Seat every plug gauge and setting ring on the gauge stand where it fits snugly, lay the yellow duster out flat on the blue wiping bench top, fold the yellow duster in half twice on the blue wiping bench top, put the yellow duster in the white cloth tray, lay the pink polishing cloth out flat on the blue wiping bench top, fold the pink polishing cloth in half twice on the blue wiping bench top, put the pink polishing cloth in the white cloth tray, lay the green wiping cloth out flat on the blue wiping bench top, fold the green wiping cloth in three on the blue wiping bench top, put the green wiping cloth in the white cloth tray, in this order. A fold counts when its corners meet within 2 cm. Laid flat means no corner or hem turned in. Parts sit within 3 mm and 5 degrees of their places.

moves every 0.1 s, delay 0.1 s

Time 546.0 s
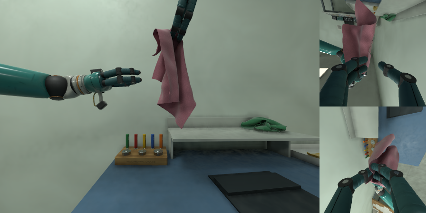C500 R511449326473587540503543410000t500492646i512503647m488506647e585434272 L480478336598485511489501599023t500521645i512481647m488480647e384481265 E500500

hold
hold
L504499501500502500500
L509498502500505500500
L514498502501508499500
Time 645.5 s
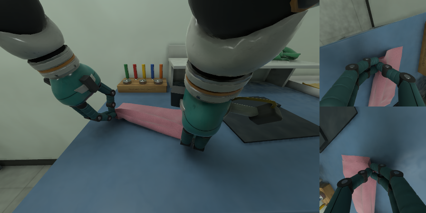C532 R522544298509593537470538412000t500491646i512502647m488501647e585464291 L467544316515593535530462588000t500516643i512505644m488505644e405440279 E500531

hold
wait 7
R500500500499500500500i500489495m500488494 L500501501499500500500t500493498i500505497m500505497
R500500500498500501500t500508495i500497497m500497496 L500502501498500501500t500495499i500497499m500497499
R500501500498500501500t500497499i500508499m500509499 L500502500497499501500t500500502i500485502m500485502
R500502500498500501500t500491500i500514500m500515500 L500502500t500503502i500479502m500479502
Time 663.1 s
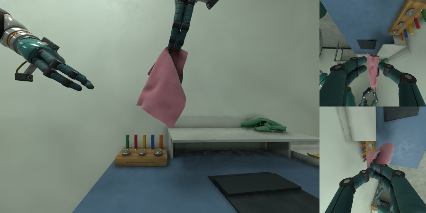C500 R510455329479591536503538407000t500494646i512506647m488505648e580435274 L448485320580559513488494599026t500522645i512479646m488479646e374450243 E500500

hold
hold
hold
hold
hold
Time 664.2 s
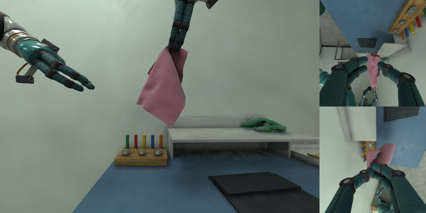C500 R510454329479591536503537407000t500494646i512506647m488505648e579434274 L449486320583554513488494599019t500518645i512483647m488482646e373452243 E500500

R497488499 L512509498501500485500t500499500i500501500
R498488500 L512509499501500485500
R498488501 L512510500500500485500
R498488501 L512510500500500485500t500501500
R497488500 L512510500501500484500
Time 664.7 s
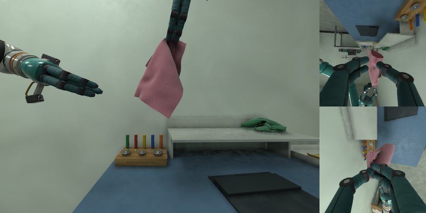C500 R508447329479591536503537407000t500494646i512506647m488505648e575432273 L456490320595530513487497599016t500517645i512484646m488483646e371461245 E500500

R497488500 L512509500501500484500e500517508
R496488500 L513509499500500484500
R497489500 L514509499500500485500
R498488499 L515508499501500485500
R499491500 L515507499501500485500
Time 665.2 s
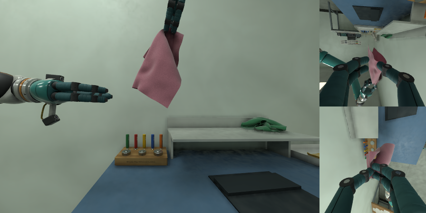C500 R507441329478591536503537407000t500494646i512506647m488505648e571429272 L462494320599504513487500599017t500518645i512484646m488483646e372469249 E500500

R499493500 L515507499500500484500
R499493500 L515506500500500484500
R498493500 L516504500501500485500
R498494499 L517502499501500485500
R499495499 L517502499500500484500
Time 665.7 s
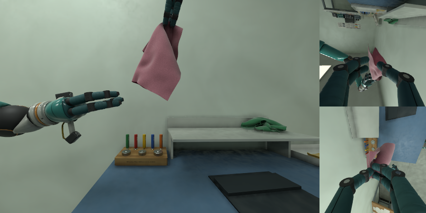C500 R506437329478591536503537407000t500494646i512506647m488505648e568427271 L471496320596476513487502599017t500518645i512484646m488483646e375483255 E500500

R499496500 L516502500500500485500e513527512
R499495501 L517502500500500485500
R499495500 L518502499500500485500
R499495500 L518501498500500484500
R500495500 L518500498501500484500
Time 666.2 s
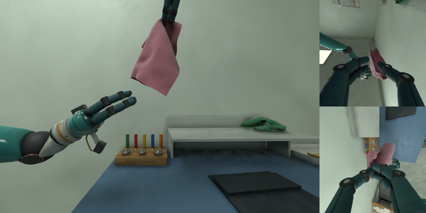C500 R505434328479591536503537407000t500494646i512506647m488505648e565425271 L480496319585450513488505599017t500518645i512484646m488483646e382499261 E500500

R500496500 L518501498501499485500
R499496500 L518501498500499485500
R498496500 L518501498500500485500e528525508
R499495500 L517501499500500486500
R500496500 L513500499500500489500
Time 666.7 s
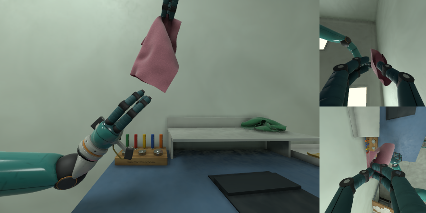C500 R505432329479591536503537407000t500494646i512506647m488505648e563424270 L489496318568427512490507599017t500518645i512484646m488483646e395515265 E500500

R500499501 L509501499500500493500
L505500500500500496500
L501500500
hold
hold
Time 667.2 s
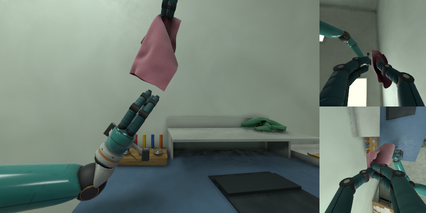C500 R505431329479591536503538407000t500494646i512506647m488505648e562424269 L493496318558419512491508599017t500518645i512484646m488483646e403521267 E500500

hold
hold
hold
hold
hold
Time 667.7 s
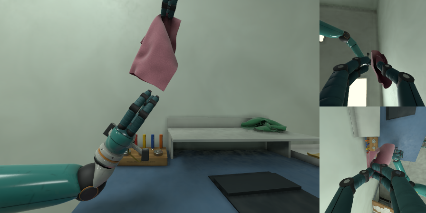C500 R505431329479591536503538407000t500494646i512506647m488505648e562424269 L493496318558420512491508599017t500518645i512484646m488483646e403521267 E500500

hold
hold
L502497500
L504494500
L506491500
L506489500
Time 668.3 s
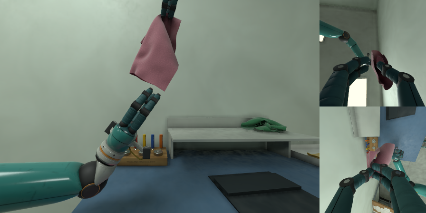C500 R505431329479591536503538407000t500494646i512506647m488505648e562424269 L494494318558420512491508599017t500518645i512484646m488483646e403521267 E500500

L506488501
L506489501
L506489501
L506489500
L505491500
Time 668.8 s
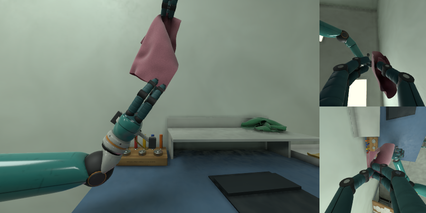C500 R505431329479591536503538407000t500494646i512506647m488505648e562424269 L498488318558420512491508599017t500518645i512484646m488483646e404519269 E500500

L505493500
hold
hold
hold
L500500501t500495500i500505500m500504500
L500499501
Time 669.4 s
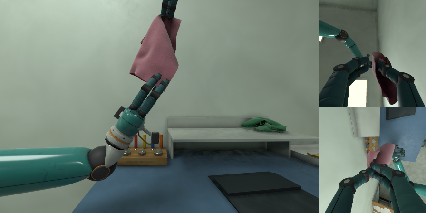C500 R505431329479591536503538407000t500494646i512506647m488505648e562424269 L499486319558420512491508599015t500517645i512485647m488484646e405519269 E500500

L501499501i500505500m500504500
Lt500495500i500505500m500505500
Li500505500
Lt500495500i500505500m500505500
Lt500495500i500505500m500505500
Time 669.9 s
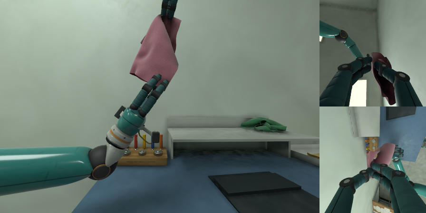C500 R505431329479591536503538407000t500494646i512506647m488505648e562424269 L499486319558420512491508599002t500510645i512492647m488490646e405519270 E500500

Lt500495500i500505500m500505500
Lt500495500i500505500m500505500
Lt500494500i500506500m500505500
Lt500498499i500506499m500506499
Lt500494497i500506497m500505498
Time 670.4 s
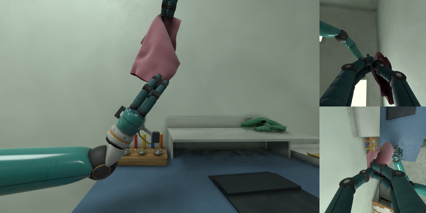C500 R505431329479591536503538407000t500494646i512506647m488505648e562424269 L499486319558420512491508599000t500507647i512494649m488493648e405519270 E500500

Lt500487494i500511495m500510496
Lt500481491i500514493m500513494
Lt500480490i500516492m500514493
hold
Lt500482491m500514493
hold
R500500500500500501500 L499499500500500501500
R502501500 L497499501500500503500
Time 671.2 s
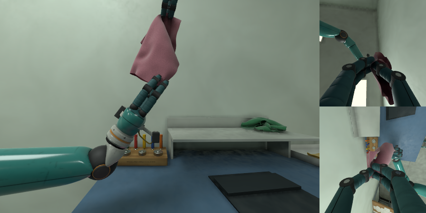C500 R505431329478591536503538407000t500494646i512506647m488505648e562424269 L499486319558420512491508599000t500505646i512496648m488495647e405518270 E500500

R503503500500500502500 L494498501500500507500e486485500
R503506499499501503500 L491497502500500512500
R504507499499501504500 L489495502499500515500i500515493
R504508500499500504500 L487495502499499516500
R505507500499500505500 L487494502499499517500
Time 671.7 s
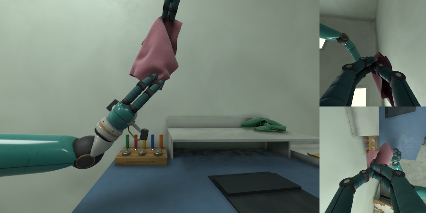C500 R506433328475590536501537407000t500494646i512506647m488505648e567426270 L496485320570430513489507599000t500505646i512496648m488495647e396510269 E500500

R505507500499500505500 L488494502500500517500
R505507500499500504500 L488494503500500517500
R504507500499500504500 L487493503499500517500
R503507500499501505500 L487493503499499517500
R504508499499501505500 L489493504500499516500e487460492
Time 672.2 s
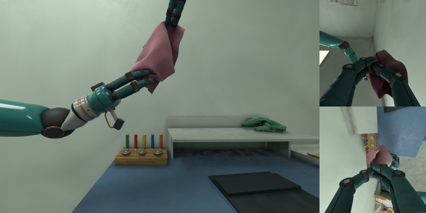C500 R508437328467588534497535406000t500494646i512506647m488505648e576430272 L489482321590458515486505599000t500505646i512497648m488495647e382488263 E500500

R505508500500500504500e515506500 L490492504500499516500
R506508501500500504500 L490491504499499517500
R505506500499500504500 L490489503499499517500
R505509500499501504500 L491491502500499517500
R505508501499501504500 L492491503500499517500
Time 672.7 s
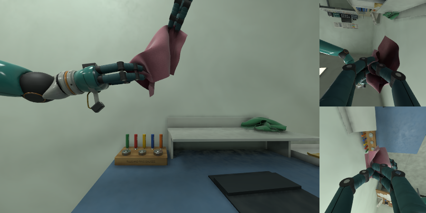C500 R511441328461586534494534406000t500494646i512506647m488505648e582433272 L484478323597484517483502599000t500505646i512497647m488495647e378471259 E500500

R505508500499500504500 L493491503499499517500
R504508499499500505500 L493491503499499517500
R505509499499500505500 L492490504500498517500
R505508500500500504500 L492490504500498517500
R505508500500500504500 L493490504500499517500
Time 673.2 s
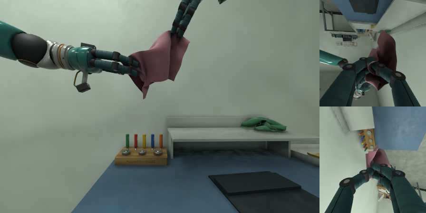C500 R513445328454582533490532406000t500494646i512506647m488505648e591439272 L479473325596518520481496598000t500505646i512497647m488494648e380450253 E500500

R504508500499501504500 L494489504500499517500
R504509500499501504500 L495489504500498517500
R503509500499500504500 L496489504500498517500
R503510500499500504500 L497489503500499517500e519469496
R502510500499500504500 L498489503501499517500
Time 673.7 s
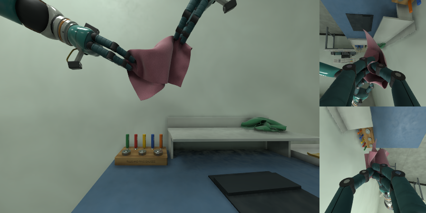C500 R515450328448579532487530405000t500494646i512506647m488505648e597443271 L476468327586546522480490598000t500505646i512497647m488494648e387435251 E500500

R502510500500500504500 L499488502501498517500
R503514502499501504500 L498492503500498517500
R503510501499501504500 L498489504501498517500
R502509500499500504500 L499489503502498517500
R503510500500500504500 L499489502501499517500e523482500
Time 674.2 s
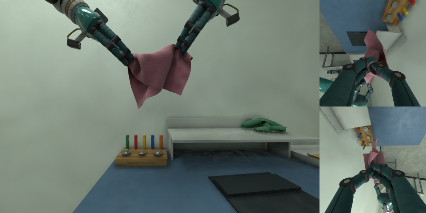C500 R516457329443576531484527405000t500494646i512506647m488505648e602449270 L474464329567570525481483597000t500505646i512497647m488494648e398423249 E500500

R503510500500500504500 L499489502501499517500e521487503
R503511501499501504500 L499491502501498517500e519491504
R502507500500500504500 L500489501502498515500
R501508500499500503500 L500494501501499511500
R500502500 L501494501501499506500
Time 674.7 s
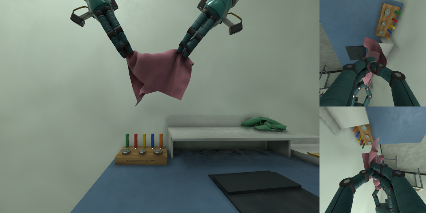C500 R520463328439572532480525405000t500494646i512506647m488505648e608455267 L476461329545585527486477596000t500504646i512497647m488494648e408419251 E500500

hold
L499501501500500501500
hold
hold
hold
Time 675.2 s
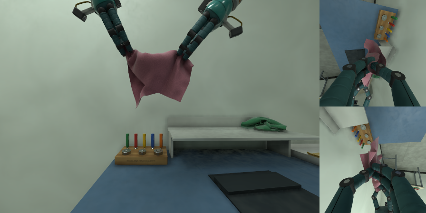C500 R520464328438571532479525405000t500494646i512506647m488505648e608455267 L476459330540587528487475596000t500504646i512497647m488494648e411417251 E500500

hold
L501501499
hold
hold
hold
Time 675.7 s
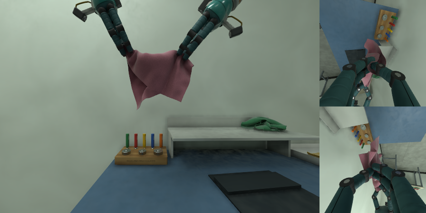C500 R520463328438571532479525405000t500494646i512506647m488505648e608455267 L476460329540587528487475596000t500504646i512497647m488494648e411417251 E500500

hold
hold
hold
hold
hold
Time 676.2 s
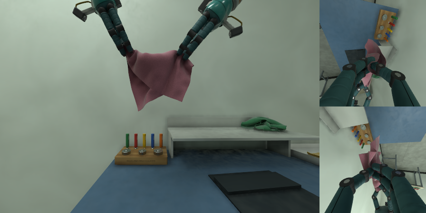C500 R520463328438571532479525405000t500494646i512506647m488505648e608455267 L476460329540587528487475596000t500504646i512497647m488494648e411417251 E500500

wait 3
Rt500514493i500491495m500489494
Rt500502497i500500498m500499497
Rt500488499i500512499m500512499
Rt500482500i500516500m500517500
Rt500482500i500516500m500517500
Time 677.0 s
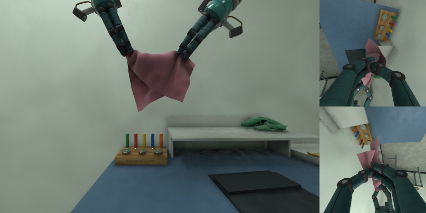C500 R520463328438571532479525405012t500485645i512514646m488514647e608455267 L476460329540587528487475596000t500504646i512497647m488494648e411417251 E500500

Rt500491500i500509500m500510500
Rm500504500
hold
R502500499 L500499500499500501500
R505499499 L501498500500500504500e504500504
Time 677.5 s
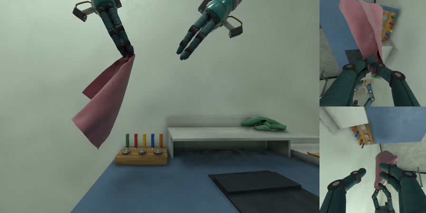C500 R520463328438571532479525405030t500476645i512523646m488523647e608455267 L476460329540587528487475596000t500504646i512497647m488494648e411417251 E500500

R511498497 L502496500500500508500
R517495494 L503493501501500512500e518495505
R521500493500500501500 L503494502500500516500
R523501493500500503500 L503491502501500517500
R520506492499499507500 L503489500501500517500
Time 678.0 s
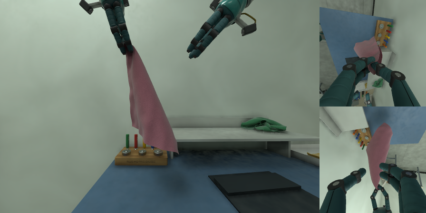C500 R525461327436570531481525405030t500476645i512523646m488523647e611454266 L474455330521593529491473596000t500504646i512498647m488494648e418414253 E500500

R516516490499499511500 L502492499501499515500e525496505
R512524490498499513500 L502494500501499513500
R508527492498499514500 L501497502500500510500
R504528493498498514500 L501497502500500508500
R503529492498498515500 L501498501500500507500
